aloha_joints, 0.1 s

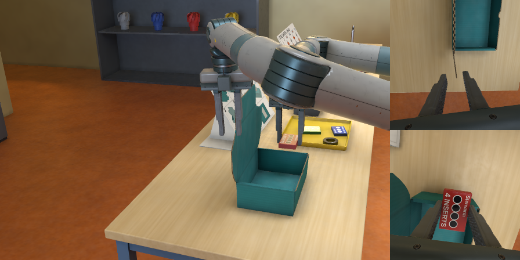R joints 91 30 -83 118 -86 96 -1, 501 -92 904, -1 -1 -100, -100 1 1, 55. L joints 117 35 -102 92 114 -95 -27, 611 202 1046, -5 0 -100, -99 -13 5, 35. Torso joints 602. Base. Camera 282 1271 1511, 35 -86 -38, -93 -35 -5
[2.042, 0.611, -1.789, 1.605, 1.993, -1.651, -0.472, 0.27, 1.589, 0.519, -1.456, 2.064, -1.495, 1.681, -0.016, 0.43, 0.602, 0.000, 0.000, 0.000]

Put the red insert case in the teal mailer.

[2.042, 0.611, -1.788, 1.606, 1.993, -1.650, -0.472, 0.27, 1.585, 0.387, -1.462, 2.000, -1.511, 1.672, 0.050, 0.36, 0.602, 0.000, 0.000, 0.000]
